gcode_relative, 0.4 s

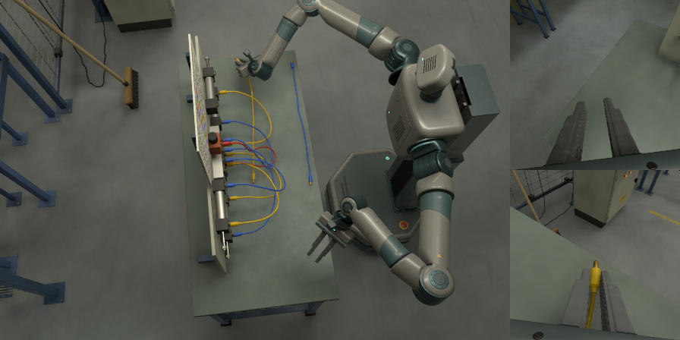R 704 -519 907, 36 -68 -64, -88 -47 0, 15. L 517 465 1068, 51 43 -74, 65 -76 1, 26. Base. Camera 706 783 2715, -1 -38 -93, -99 11 -4

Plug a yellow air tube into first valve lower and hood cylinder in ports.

T1 G91 G1 X-1.2 Y-24.0 Z66.3 A-2.7 B-1.5 C1.5 S0.0
